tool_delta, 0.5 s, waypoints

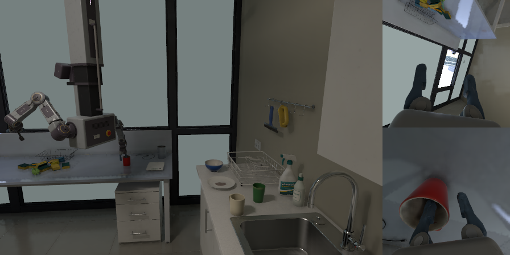R -707 799 2268, 0 100 0, -73 0 -69, 42. L -1268 350 1615, -61 34 72, -76 0 -64, 72. Base. Camera 1628, 0 20 98, 100 0 0

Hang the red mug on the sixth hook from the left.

R500500500500500500458 B500500500
